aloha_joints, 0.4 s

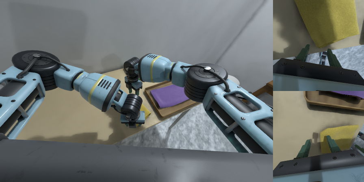R joints 108 -5 -105 53 -79 80 102, 535 42 71, -13 -1 -99, -70 -70 10, 55. L joints 113 15 -115 117 -102 68 -74, 342 29 48, 0 0 -100, 3 -100 0, 59. Torso joints 438. Base. Head 3 52. Camera 172 4 562, 62 3 -78, 5 -100 0
[1.966, 0.260, -2.005, 2.033, -1.784, 1.182, -1.291, 0.53, 1.878, -0.090, -1.830, 0.922, -1.384, 1.395, 1.779, 0.50, 0.438, 0.000, 0.000, 0.000, 0.051, 0.900]

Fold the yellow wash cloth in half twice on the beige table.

[1.967, 0.204, -2.018, 1.994, -1.761, 1.226, -1.310, 0.34, 1.878, -0.090, -1.830, 0.922, -1.384, 1.395, 1.779, 0.50, 0.438, 0.000, 0.000, 0.000, 0.052, 0.899]
